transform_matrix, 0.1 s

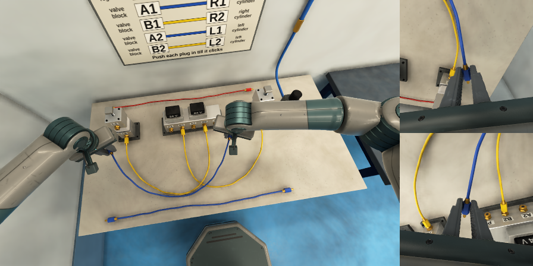R 645 -31 120, 17 -9 -98, 42 91 0, 17. L 644 439 150, 18 9 -98, -43 90 0, 17. Base. Camera 387 121 797, 39 -4 -92, -14 -99 -1
right matrix: -0.889 0.424 0.173 0.645 0.415 0.906 -0.085 -0.031 -0.193 -0.004 -0.981 0.120; gripper: 0.017
left matrix: -0.886 -0.428 0.180 0.644 -0.418 0.904 0.089 0.439 -0.200 0.003 -0.980 0.150; gripper: 0.017
base: 0.000 0.000 0.000

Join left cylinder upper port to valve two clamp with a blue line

right matrix: -0.953 0.234 0.193 0.659 0.230 0.972 -0.045 0.039 -0.198 0.001 -0.980 0.107; gripper: 0.000
left matrix: -0.950 -0.247 0.192 0.656 -0.242 0.969 0.052 0.430 -0.199 0.002 -0.980 0.150; gripper: 0.000
